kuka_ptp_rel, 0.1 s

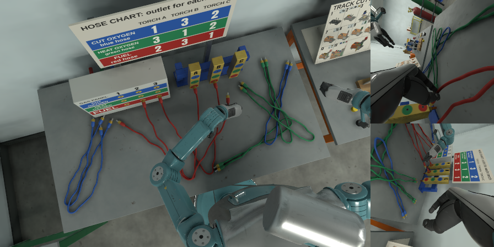R joints 37 105 -34 127 89 -29 -42, 448 -391 253, 57 -30 -77, 46 89 0, 10, tips 15 29 124, 15 65 125, 7 44 74. L joints 54 18 -57 95 57 -60 -51, 508 -30 92, 50 -10 -86, 17 98 -1, 0, tips 14 -37 125, 16 -54 126, 6 -45 62. Torso joints 349. Base. Camera 268 243 1274, 18 -5 -98, -27 -96 0

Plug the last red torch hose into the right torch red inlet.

R: PTP_REL {A1 -0.03, A2 -0.07, A3 0.10, A4 0.03, A5 -0.14, A6 -0.11, A7 0.15}
R: GRIP(10.1)
L: PTP_REL {A1 0.98, A2 -3.73, A3 -0.48, A4 -4.17, A5 -2.95, A6 0.44, A7 2.52}
L: GRIP(0.3)
